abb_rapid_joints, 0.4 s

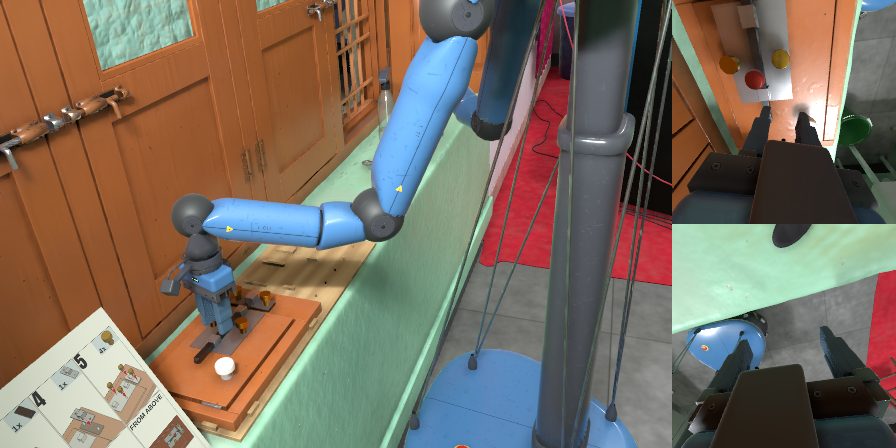R joints 42 9 103 0 -112 -41, 379 -481 133, 0 0 -100, 0 -100 0, 94. L joints 36 18 88 0 -105 -138, 451 490 118, 0 0 -100, -98 20 0, 36. Torso joints 662. Base. Camera -230 1166 791, 45 -76 -47, -88 -47 -9
T_ROB_R: MoveAbsJ [41.6,8.7,103.1,0.0,-111.7,-41.5], vmax, fine, tool0;
T_ROB_R: g_MoveTo 94.0;
T_ROB_L: MoveAbsJ [36.4,17.5,88.1,-0.1,-105.4,-138.3], vmax, fine, tool0;
T_ROB_L: g_MoveTo 36.3;
Set_torso [661.9];
Set_base [0.0,0.0,0.0];

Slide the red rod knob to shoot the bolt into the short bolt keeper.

T_ROB_R: MoveAbsJ [41.7,8.6,103.3,0.1,-111.8,-41.5], vmax, fine, tool0;
T_ROB_L: MoveAbsJ [29.3,18.5,85.3,0.3,-103.8,-114.6], vmax, fine, tool0;
